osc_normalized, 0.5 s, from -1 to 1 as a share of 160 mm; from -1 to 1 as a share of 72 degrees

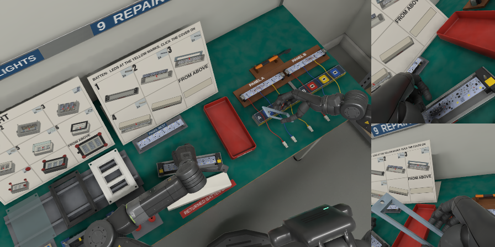R 522 -118 164, -20 74 -64, 97 25 0, 34, tips 15 22 124, 21 71 125, 4 71 125, -12 71 121, -27 67 109. L 453 198 23, 0 0 -100, -100 0 0, 20, tips 17 -23 106, 17 -71 108, 6 -44 74, -10 -40 66, -21 -39 60. Base. Camera 87 279 1191, 40 -8 -91, -18 -98 0

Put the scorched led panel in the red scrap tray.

[0.000, 0.000, 0.000, 0.000, 0.000, 0.000, 0.60, 0.000, 0.000, 0.000, 0.000, 0.000, 0.000, 0.000, 0.000, 0.000, 0.000, 0.000, 0.000, 0.000, 0.000, 0.000, -0.002, 0.000, -0.065, 0.000, 0.000, 0.000, 0.58, 0.000, 0.000, 0.000, 0.000, 0.000, 0.000, 0.000, 0.000, 0.000, 0.000, 0.000, 0.000, 0.000, 0.000, 0.000, 0.000, 0.000, 0.000]
